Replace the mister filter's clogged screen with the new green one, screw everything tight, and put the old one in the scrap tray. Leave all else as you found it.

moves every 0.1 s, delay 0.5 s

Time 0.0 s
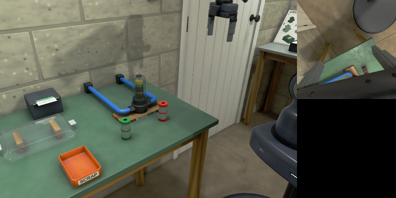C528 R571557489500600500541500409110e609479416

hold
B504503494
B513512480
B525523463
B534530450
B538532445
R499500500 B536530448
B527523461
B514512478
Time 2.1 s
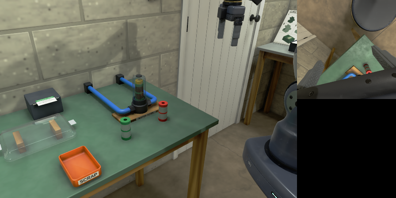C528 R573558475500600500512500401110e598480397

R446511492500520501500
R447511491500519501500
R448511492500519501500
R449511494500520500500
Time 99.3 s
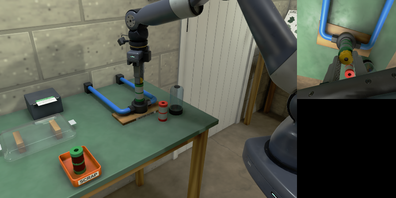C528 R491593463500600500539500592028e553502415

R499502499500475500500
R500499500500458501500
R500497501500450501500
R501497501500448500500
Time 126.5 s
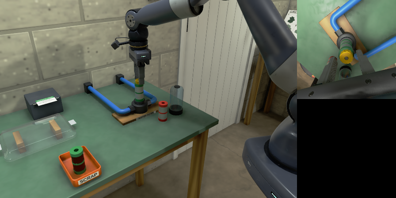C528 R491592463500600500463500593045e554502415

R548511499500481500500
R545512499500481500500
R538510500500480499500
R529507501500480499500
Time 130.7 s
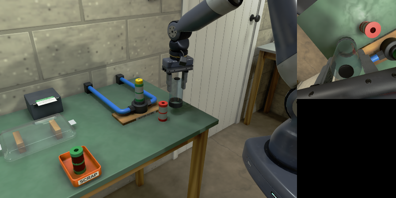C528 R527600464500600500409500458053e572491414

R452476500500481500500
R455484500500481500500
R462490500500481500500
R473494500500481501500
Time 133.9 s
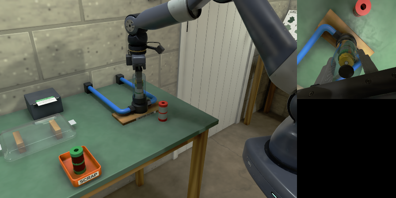C528 R490597463500600500513500401053e552504417

R501503500500555500500
R501503500500556500500
R501503500500555500500
R501503499500556500500
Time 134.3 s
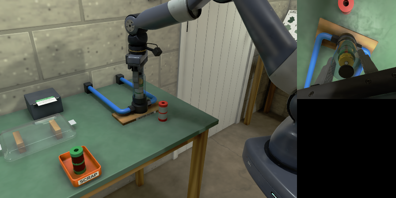C528 R490597463500600500467500405053e552504417

R500503499500555500500
R500503499500556500500
R500503499500555500500
R500503499500555500500
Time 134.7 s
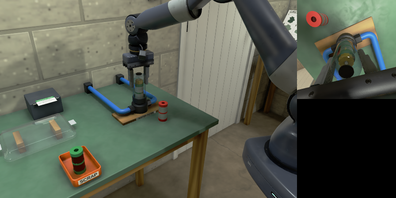C528 R490597463500600500409500459053e552504417

R500503499500555500500
R499503499500555500500
R499503499500556500500
R499503499500555500500
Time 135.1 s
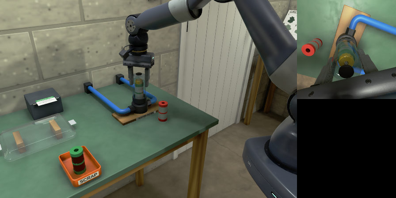C528 R491597463500600500408500538053e552504417

R499503500500553500500
R499502500500545500500
R499502500500534500500
R499502500500519500500
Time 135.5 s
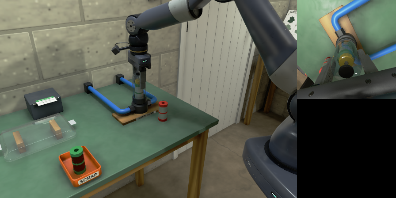C528 R491597463500600500465500594053e552504416

hold
hold
R499502500500498500517
R499501500500492500500
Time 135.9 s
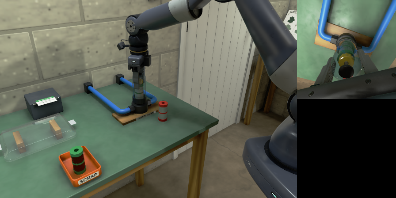C528 R491597463500600500534500594053e552504416

R500500500500474500500
R501498499500457500500
R502498499500449500500
R501499500500447500500
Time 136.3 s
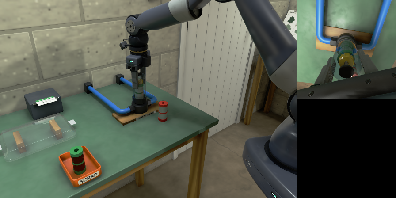C528 R491597463500600500543500590053e552504416

R501499500500447500500
R501499499500447500500
R501498499500447500500
R501499500500447500500
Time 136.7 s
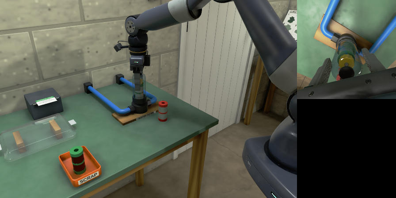C528 R490598463500600500498500600070e552504416

R501499500500448500500
R501499499500447500500
R501499499500447500500
R500500499500447500500
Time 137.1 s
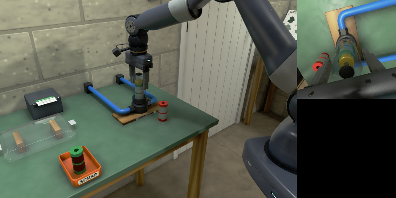C528 R491597463500600500427500568070e552504416

R500500500500447500500
R500499500500447500500
R501499500500447500500
R501500499500447500500
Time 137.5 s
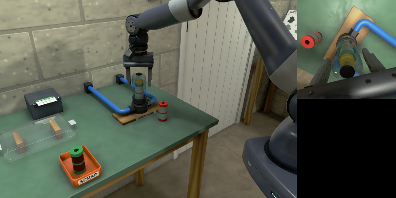C528 R491597463500600500400500496070e552504416

R501500499500447500500
R501499500500447500500
R501499500500447500500
R501500500500447500500
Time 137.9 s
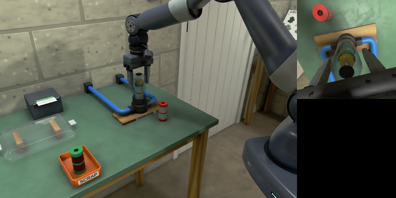C528 R491597463500600500433500426070e552504416

R500500499501446500500
R500499499501447500500
R500498500500447500500
R501499500500447500500
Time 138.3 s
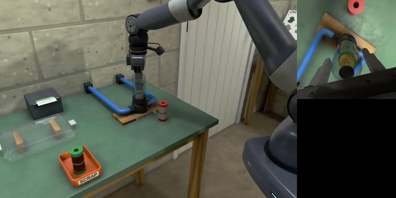C528 R491597463500600500506500400070e552504416

R501500500500447500500
R501500499500449500460
R501500499500464500460
R501499499500482500460
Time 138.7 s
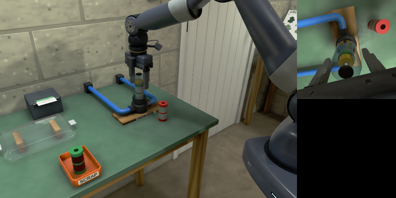C528 R491597463500600500576500435070e552504416

R501499500500493500460
R501499500500498500490
R501499500500500500490
R501499500500500500490
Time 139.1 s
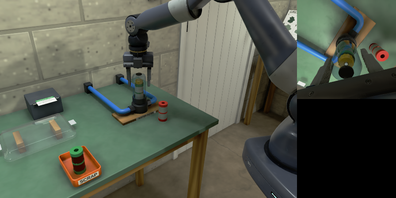C528 R491597463500600500600500505060e552504416

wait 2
R501499500500516500500
R501499500500533500500
R501499500500544500500
R501499499500549500500
R501499499500552500500
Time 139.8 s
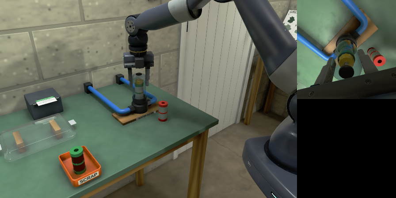C528 R491597463500600500599500515053e552504416

R501499499500554500500
R501499499500553500500
R501499499500554500500
R502499499500554500500
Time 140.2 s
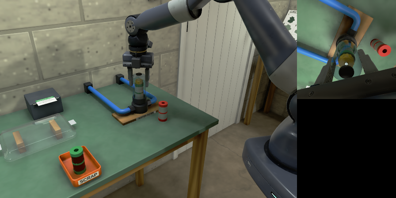C528 R490597463500600500597500474053e552504416

R502499499500554500500
R502499499500554500500
R502499499500553500500
R502499499500553500500
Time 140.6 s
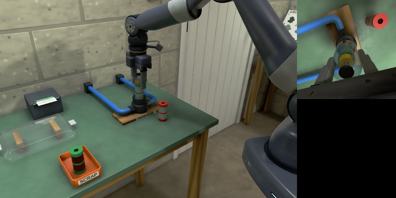C528 R490598463500600500550500413053e552504416

R502499499500554500500
R502499499500553500500
R502499499500553500500
R501499498500554500500
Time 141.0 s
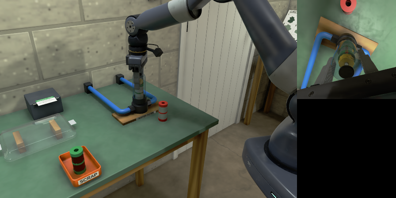C528 R490598463500600500471500404053e552504416

R501499498500553500500
R501499498500553500500
R501499498500553500500
R501499498500553500500
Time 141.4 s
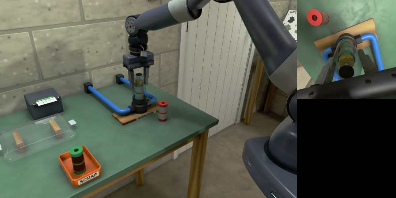C528 R490598463500600500411500454053e552504416

R501499499500554500500
R501499499500553500500
R501499499500553500500
R501499499500553500500
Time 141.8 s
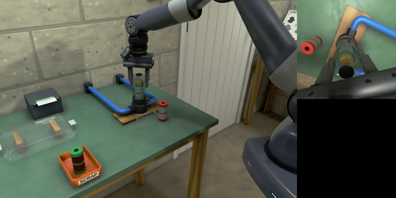C528 R490598463500600500405500532053e552504416

R501499499500552500500
R501499499500543500500
R501499499500533500500
R501499499500518500500
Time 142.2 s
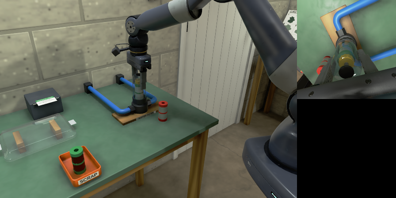C528 R491598463500600500457500590053e552504416

hold
R501499499500501500500
hold
hold
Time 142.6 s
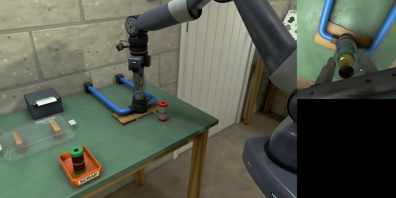C528 R491598463500600500529500596053e552504416

R501499499500497500517
R501499499500491500500
R501499499500474500500
R500499500500457500500
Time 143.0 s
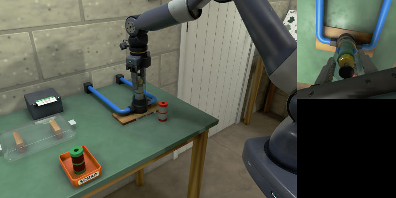C528 R491598463500600500544500590053e552504416

R500499500500450500500
R501500500500448500500
R501500500500447500500
R501499500500447500500
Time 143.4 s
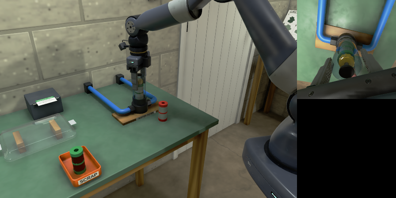C528 R491598463500600500534500594068e552504416

R501499500500447500500
R501499499500448500500
R500499499500448500500
R500499500500447500500
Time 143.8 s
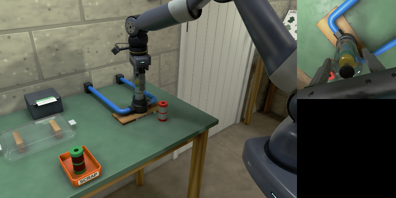C528 R491598463500600500460500592070e552504416

R500500500500448500500
R501500500500447500500
R501499499500447500500
R501499499500447500500
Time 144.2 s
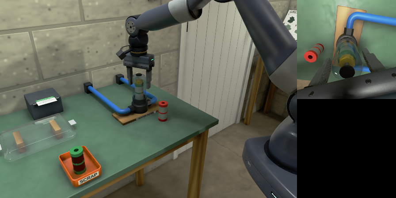C528 R491598463500600500407500536070e552504416

R501500499500447500500
R501500500500448500500
R501499500500448500500
R501499500500447500500
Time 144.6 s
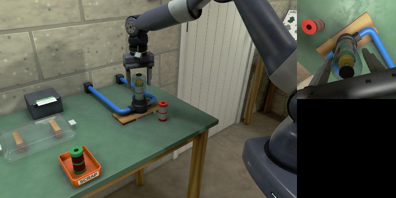C528 R491598463500600500409500458070e552504416

R501499500500447500500
R500499500500447500500
R500500499501448500500
R501500499501447500500
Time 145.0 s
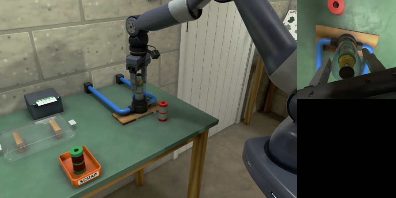C528 R491598463500600500466500406070e552504416

R501499499500446500500
R501499500500447500500
R500500500500448500500
R500500499500450500460
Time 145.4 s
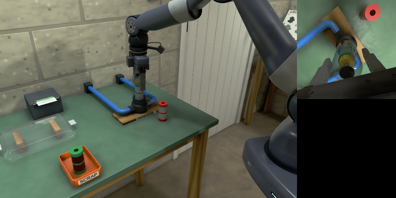C528 R491598463500600500543500410070e552504417

R500499499500465500460
R501499499500482500460
R501499500500493500460
R501499500500498500460
